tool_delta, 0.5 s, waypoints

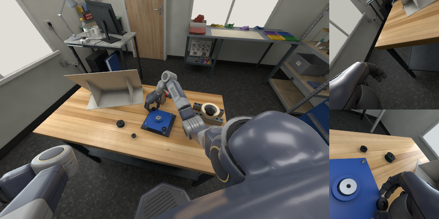R -74 574 491, 1 100 1, -95 1 -32, 33, tips 15 23 124, 24 71 125, 6 71 125, -10 40 66, -21 39 59. L -596 494 16, 0 100 0, 50 0 -86, 73, tips 15 -3 125, 24 -91 126, 6 -91 126, -10 -40 66, -21 -39 60. Base. Head -30 50. Camera 1438, 0 76 65, 100 0 0

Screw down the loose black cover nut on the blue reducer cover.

R501499498499500392499t500500500i500501500m500500500r500500500l500500499 L500500500500500500501t500501500i500500500m500500500r500500500l500500500 B500500500
